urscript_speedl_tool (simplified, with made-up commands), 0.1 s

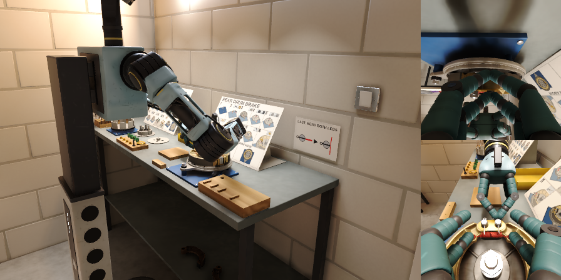R -24 397 1317, -54 43 72, 80 0 60, 54, tips 19 -35 131, 19 35 131, -19 35 131, -19 -34 131. L -53 444 1381, 46 64 -61, 80 0 60, 0, tips 19 4 131, 19 -6 131, -19 -6 130, -19 5 131. Base. Camera 527, 0 29 96, 100 0 0

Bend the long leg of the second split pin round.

right: speedl(in_tool([0.000, -0.081, 0.026, 0.00, 0.00, 0.00]), a=5)
right: rq_move(133)
right: set_thumb([0.000, 0.000, 0.000])
right: set_index([0.000, 0.000, 0.000])
right: set_middle([0.000, 0.000, 0.000])
right: set_ring([0.000, 0.000, 0.000])
left: speedl(in_tool([0.000, 0.000, 0.000, 0.00, 0.00, 0.00]), a=5)
left: rq_move(254)
left: set_thumb([0.000, 0.000, 0.000])
left: set_index([0.000, 0.000, 0.000])
left: set_middle([0.000, 0.000, 0.000])
left: set_ring([0.000, 0.000, 0.000])
set_base([0.000, 0.000, 0.00])
